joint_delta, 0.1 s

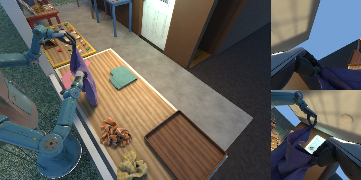R joints 57 51 -64 113 37 -16 33, 524 -82 1253, 49 52 -70, 49 50 71, 0, tips 15 39 125, 22 49 125, 3 48 126. L joints 52 22 -14 107 51 -68 -1, 567 123 1391, 53 -41 -75, -59 46 -67, 0, tips 17 -43 123, 21 -56 126, 5 -53 124. Torso joints 501. Base. Camera 368 -845 1970, 41 49 -77, 80 -60 4

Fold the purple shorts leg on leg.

R528522524530428397576500t506540478i496473485m503486491 L502500500500500498501500t504468482i498527486m500510495 T499 B500500500
